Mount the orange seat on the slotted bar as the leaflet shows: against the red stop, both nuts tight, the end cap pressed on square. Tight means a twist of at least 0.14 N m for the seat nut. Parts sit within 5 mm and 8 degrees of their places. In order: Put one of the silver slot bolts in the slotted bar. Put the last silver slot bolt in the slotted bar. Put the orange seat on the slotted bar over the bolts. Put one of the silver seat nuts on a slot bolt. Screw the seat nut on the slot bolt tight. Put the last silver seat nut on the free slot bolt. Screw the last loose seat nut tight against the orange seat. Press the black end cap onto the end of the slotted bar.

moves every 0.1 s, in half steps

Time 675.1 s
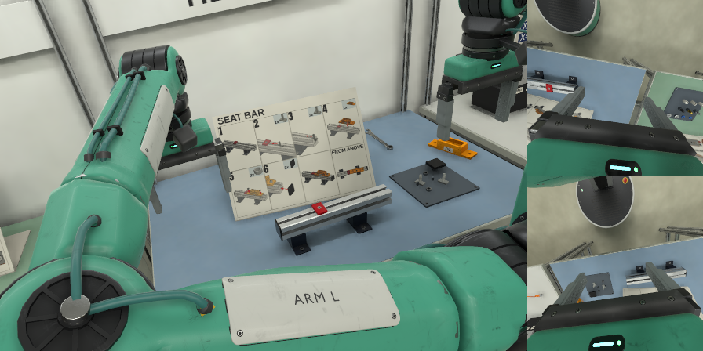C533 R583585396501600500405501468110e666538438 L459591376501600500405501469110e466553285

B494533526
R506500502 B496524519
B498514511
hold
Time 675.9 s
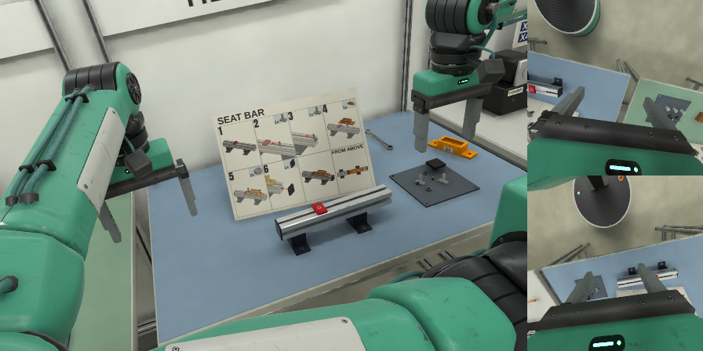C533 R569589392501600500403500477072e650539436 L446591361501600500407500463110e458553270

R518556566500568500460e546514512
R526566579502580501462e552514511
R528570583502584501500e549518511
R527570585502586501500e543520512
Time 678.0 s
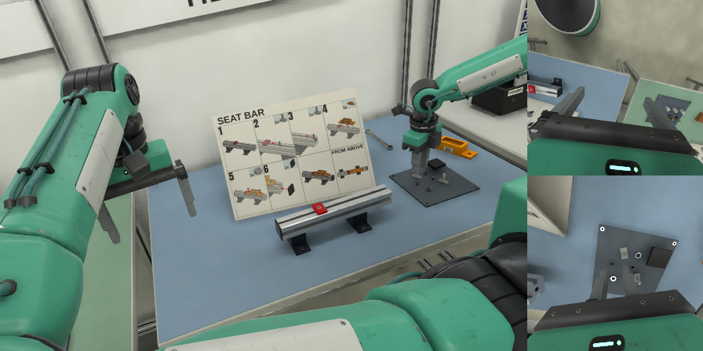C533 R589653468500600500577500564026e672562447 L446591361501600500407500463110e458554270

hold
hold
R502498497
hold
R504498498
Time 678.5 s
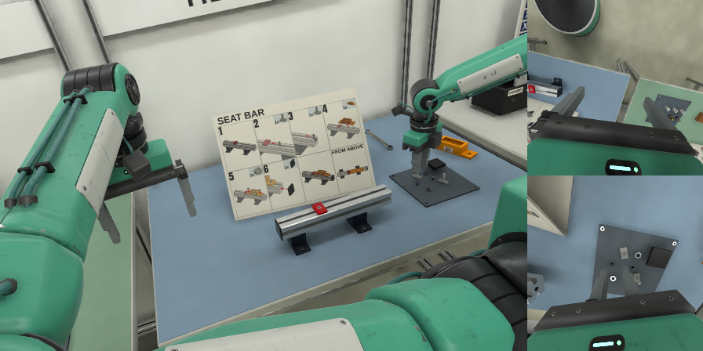C533 R589653468500600500577500564026e672562447 L446591361501600500407500463110e458554270

hold
hold
hold
R507492528500498500500
R511488553500494503500
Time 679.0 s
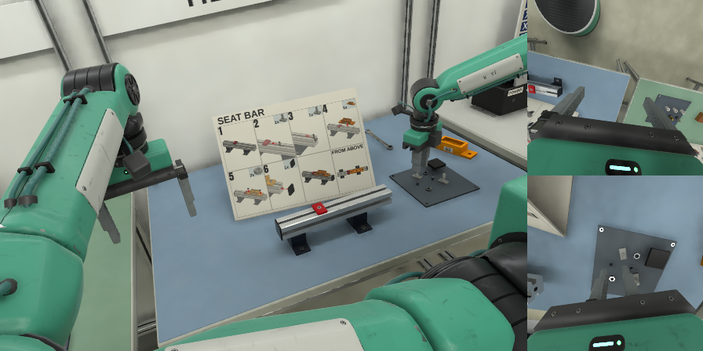C533 R590653471500600500577500564026e673562447 L446591361501600500407500463110e458554270

R510492537
R506496512
hold
R501498498
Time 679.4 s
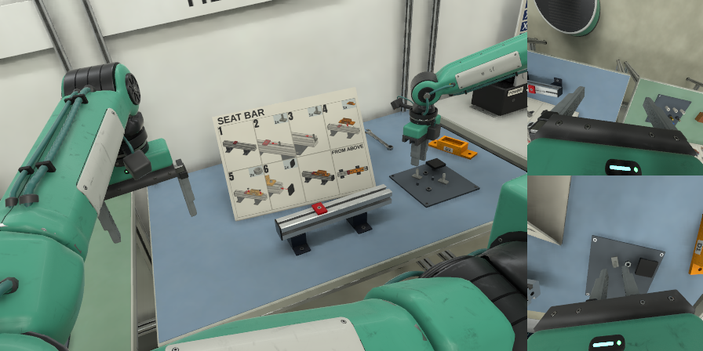C533 R591652476499600500575501566026e674563447 L446591361501600500407500463110e458554270

R501502498
R503512500
R503522500500498500500
R503532500
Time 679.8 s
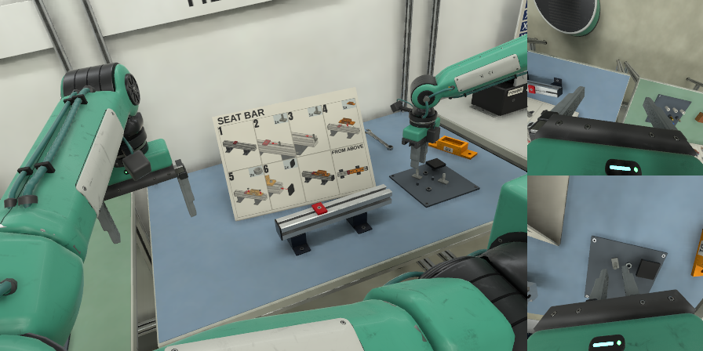C533 R590655476499600500575501566026e673565447 L446591361501600500407500463110e458554270

R503534500
R502528497
R502518497
hold
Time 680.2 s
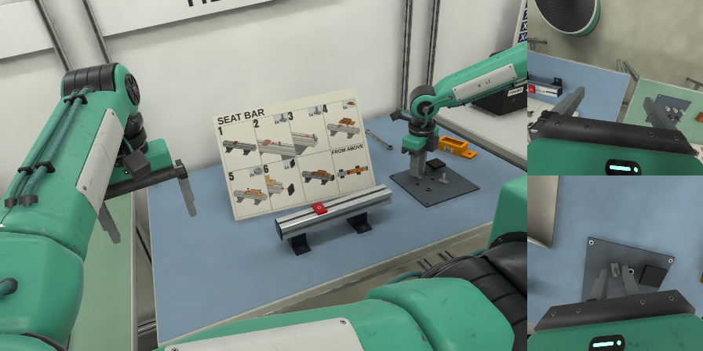C533 R590661476499600500575501566026e672568448 L446591361501600500407500463110e458554270

R503500500
R503498500500500500474
hold
hold
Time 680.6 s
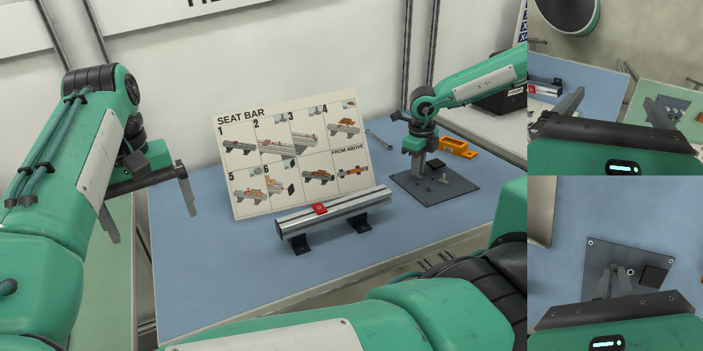C533 R591661476499600500575501566014e672568448 L446591361501600500407500463110e458554270

hold
hold
hold
R501488498
R501474498
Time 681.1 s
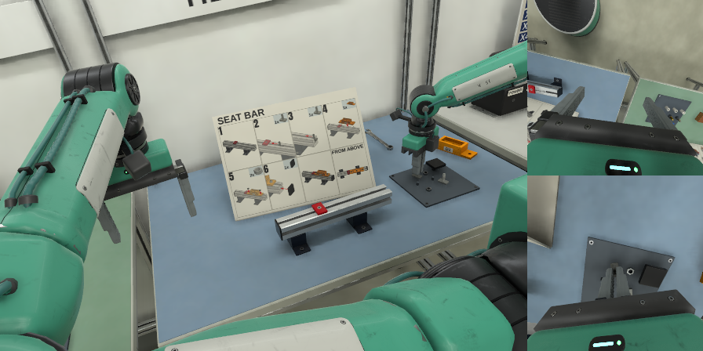C533 R590660476499600500575501566006e672568448 L446591361501600500407500463110e458554270

R501452498500498500500
R498438493500492500500e502468491
R483450470500466500500
R465470447500436500500
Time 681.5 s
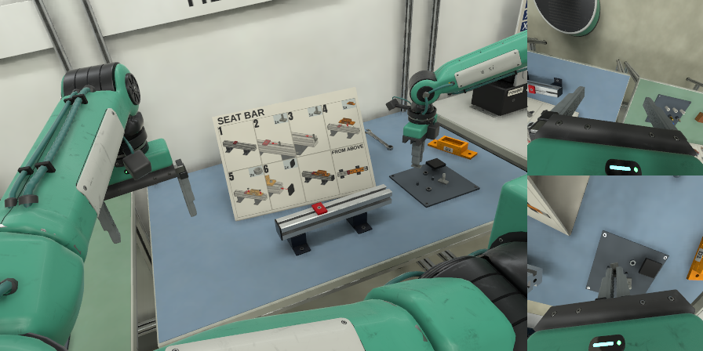C533 R587649471499600500561501579006e673562447 L446591361501600500407500463110e458554270

R456484432501420498500
R452488427500412500500
R450488423500408500500e460498503
R450488426500414500500e456498502
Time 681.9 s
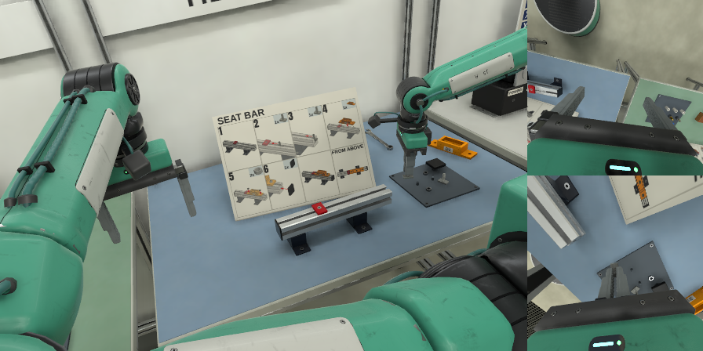C533 R576646455499600500498500600006e666562447 L446591361501600499407500463110e458554270

R452490434500432500500e456502502
R455494447499454502500e454504501
R465494467499478502500
R477494481
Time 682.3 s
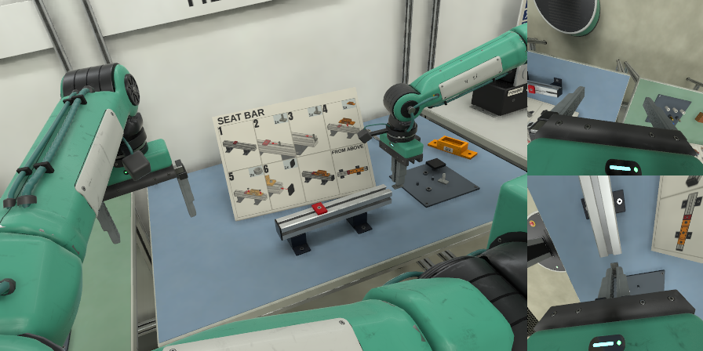C533 R568645446499600500469500595006e657561447 L446591361501600500407500463110e458554270

R492496491
hold
R503498500
hold
hold
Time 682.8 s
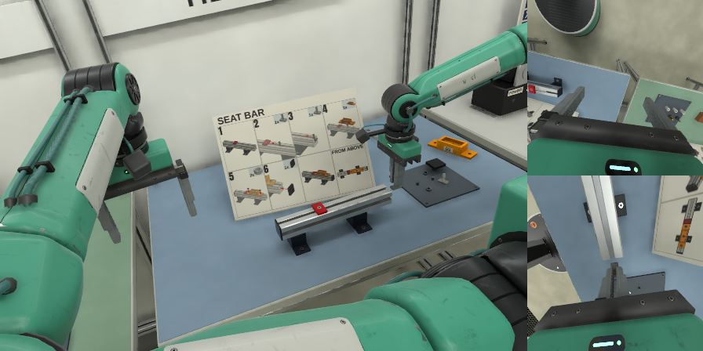C533 R566645445499600499469500595006e655561447 L446591361501600500407500463110e458554270

R497500498
R494500495
R494500495
R492498497
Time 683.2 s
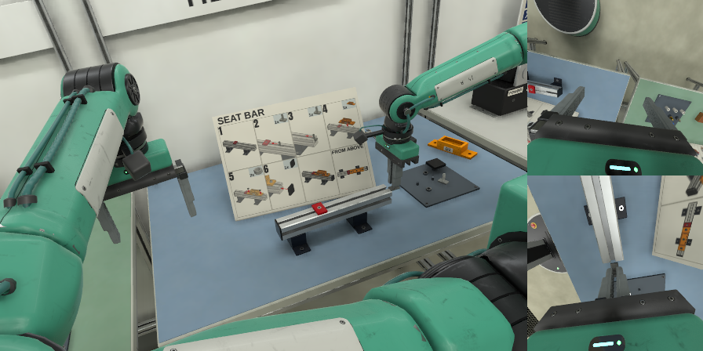C533 R565645445499600500469500595006e654562447 L446591361501600500407500463110e458554270

R491498496
R492498494
R494498495
R495500496
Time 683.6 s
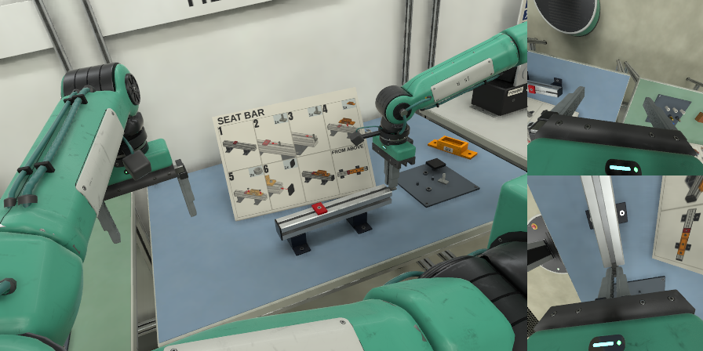C533 R562645444499600500469500595006e652562447 L446591361501600500407500463110e458554270

hold
hold
hold
R489500494
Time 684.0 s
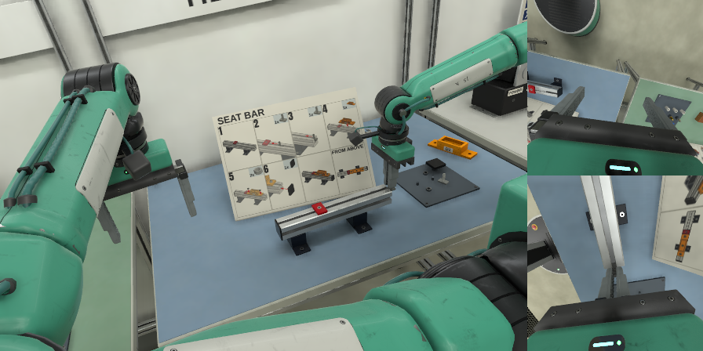C533 R562645444499600500469500595006e651562447 L446591361501600500407500463110e458554270

R473500490
R453500483
R437500478
R429500475
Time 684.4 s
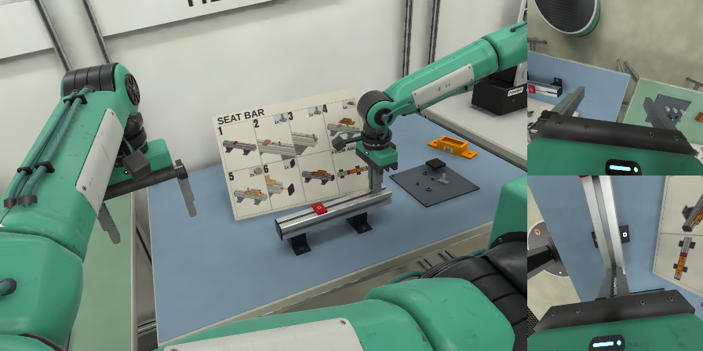C533 R550645440499600499469500595006e641563446 L446591361501600500407500463110e458554270

R429500475e423506483
R429500475
R427500474
R430500473
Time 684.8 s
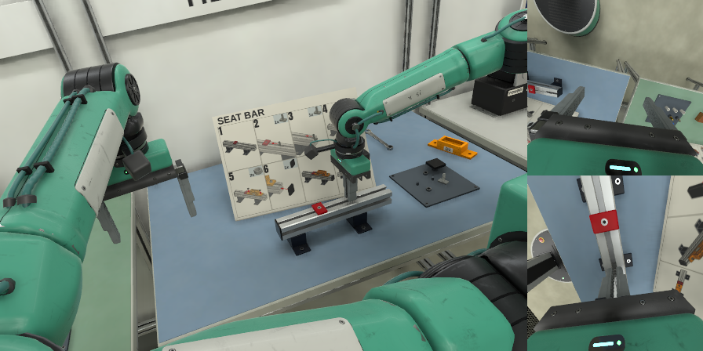C533 R535645435499600499469500595006e625565442 L446591361501600500407500463110e458553270

R432500474
R449498482
R470498487
R488500493
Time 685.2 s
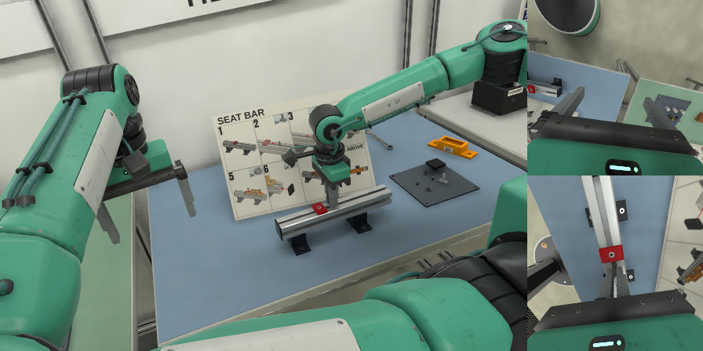C533 R523645431499600499469500595006e614567437 L446591361501600500407500463110e458553270

hold
R501498498
hold
R501500498500500500515
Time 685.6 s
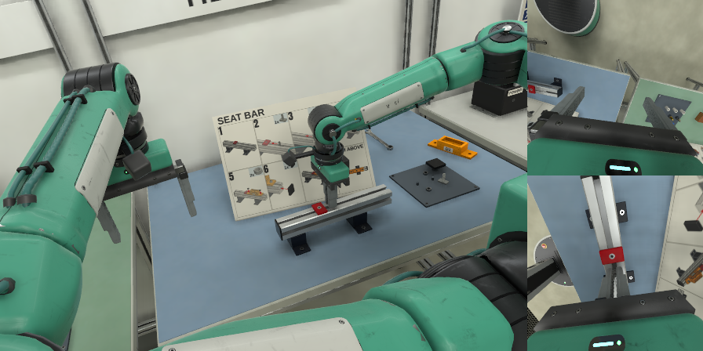C533 R523645431499600499469500595008e614567437 L446591361501600500407500463110e458553270

R504500498500500500514
hold
R503496500
R503494500
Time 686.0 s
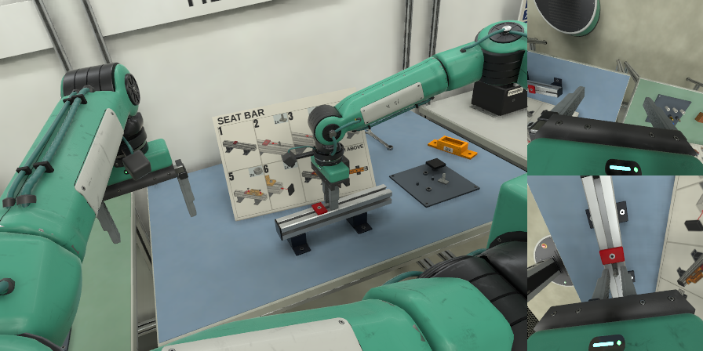C533 R523645431499600499469500595020e614567437 L446591361501600500407500463110e458553270

R503480500
R507468500
R532464511500510500500
R559468524500524500500
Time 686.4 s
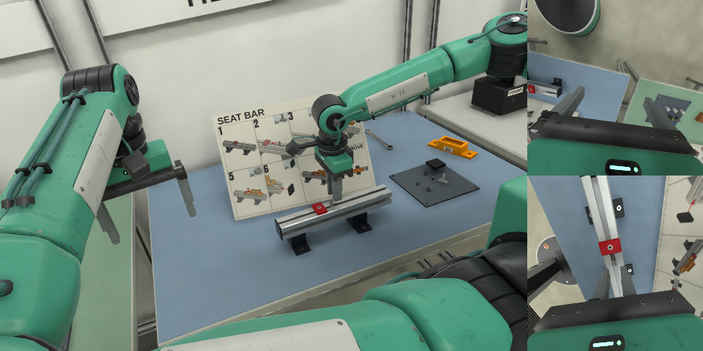C533 R525640432499600500472500596020e617564438 L446591361501600500407501463110e458553270

R590480537500534500500e575470523
R607494544500542500500e591472525
R613498546500544500500e599480524
R613498546500544500506e600486519
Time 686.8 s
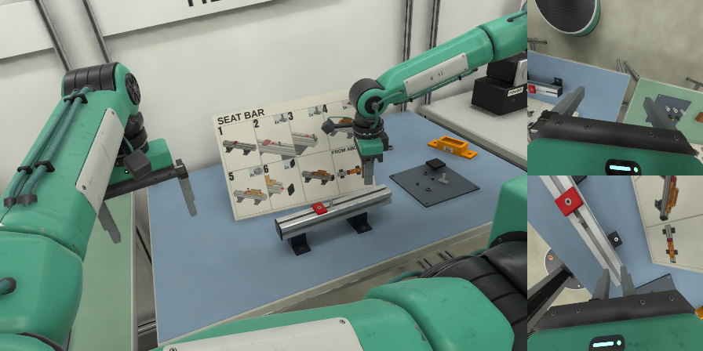C533 R550638442499600500506500600020e637557443 L446591361501600500407500463110e458553270

R613502546500544500500e598486513
R614506547498546499500e598490508
R611516545498546499500e594500505
R608528545500544500500e590508502
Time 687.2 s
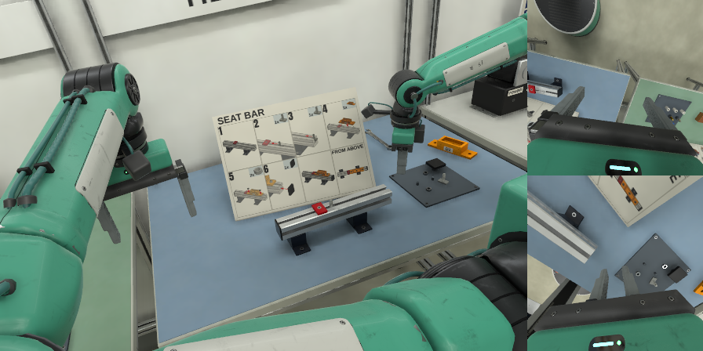C533 R571640452499600500536501593026e660555445 L446591361501600500407501463110e458554270

R608534545500544500500e586512499
R607536544500544500500e582514496
R603534542498542499500e578516493
R594532537498538499500
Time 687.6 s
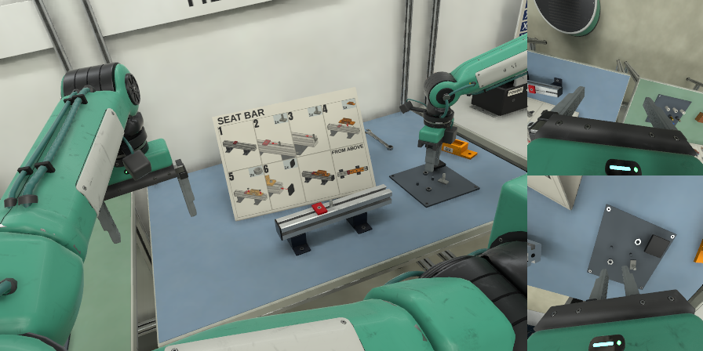C533 R597649463499600499568501573026e680558444 L446591361501600500407501463110e458554270

R573524526501530498500
R547514517501518498500e534520498
R521504508500508500500e519520501
Re503510502
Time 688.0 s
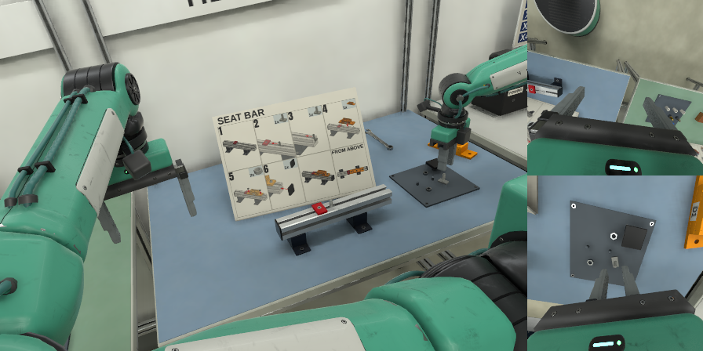C533 R606652466499600500577501564026e689562443 L446591361501600500407500463110e458554270

hold
hold
R501510498500502500500
R504524498
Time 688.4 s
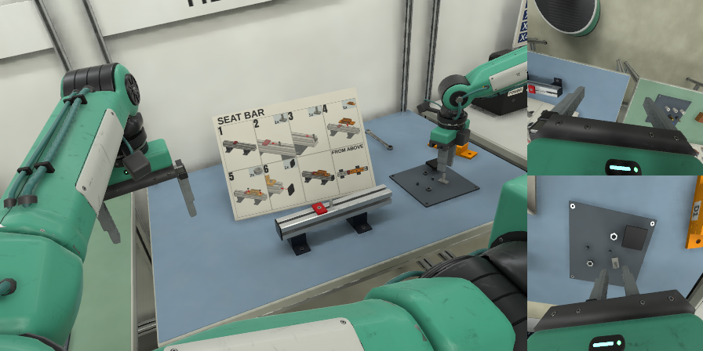C533 R605653466499600500577501564026e689562443 L446591361501600500407500463110e458554270

R504534498500502500500
R502536497
R501530498
R503518500
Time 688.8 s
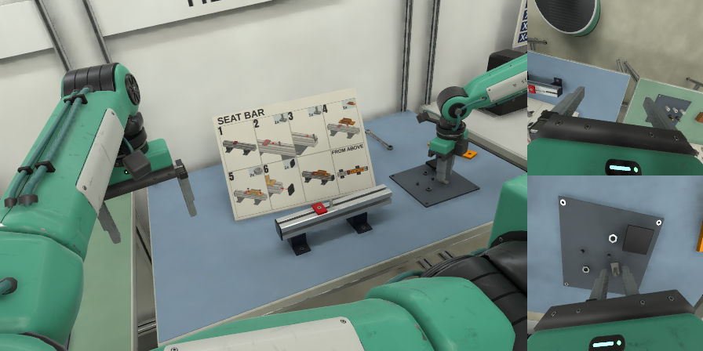C533 R605661466499600500578501563026e688566445 L446591361501600500407500463110e458554270

R504508498
hold
hold
R501498498500500500474
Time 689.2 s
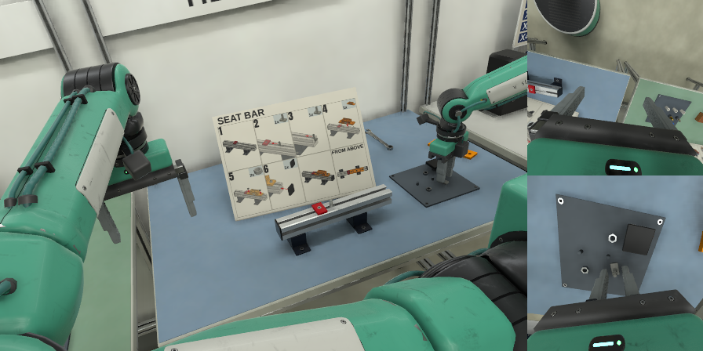C533 R606662466499600500578501563026e688567445 L446591361501600500407500463110e458554270

hold
hold
R503500500
hold
hold
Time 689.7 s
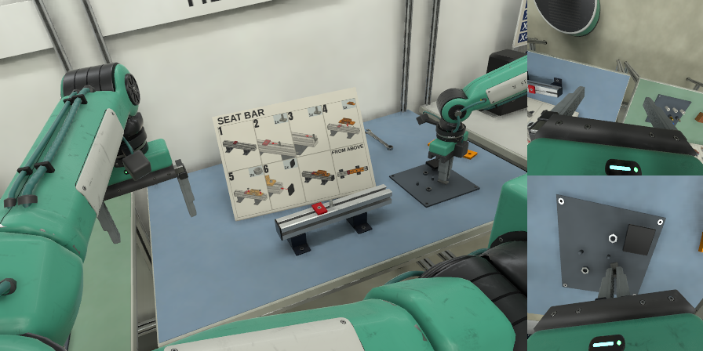C533 R606662466499600499578501563006e687567445 L446591361501600500407500463110e458554270

R503488500
R503472500
R501452498e503476492
R493440492500492500500e499470492
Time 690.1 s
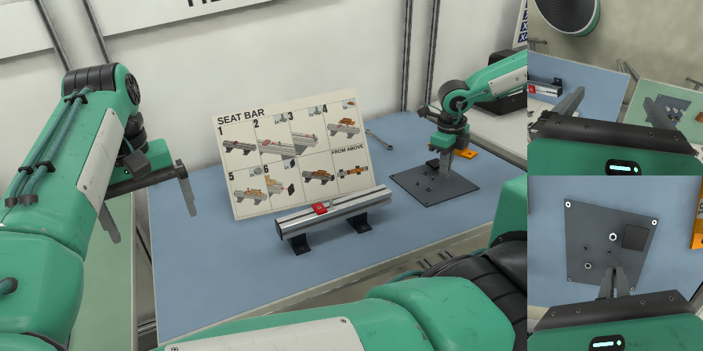C533 R605654466499600500577501564006e689564444 L446591361501600499407500463110e458554270

R465450479502464501500e478476499
R436470462500434500500
R417484454501416498500
R411488452500410500500
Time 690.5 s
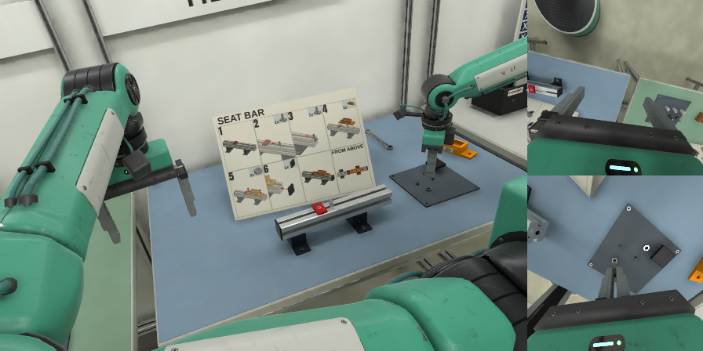C533 R590648458500600500534500594006e679561445 L446591361501600499407500463110e458554270

R410488451500408500500
R412490450500412500500e416504510
R420490453500428500500
R433490460499452502500
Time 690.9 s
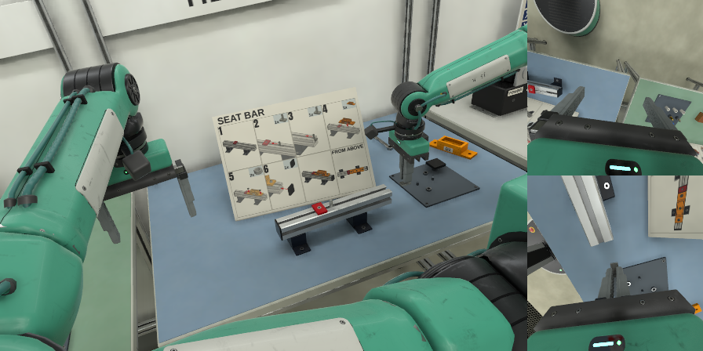C533 R573646449500600500480500598006e662561447 L446591361501600500407500463110e458554270

R453494473499474502500
R474496485
R490498493
hold
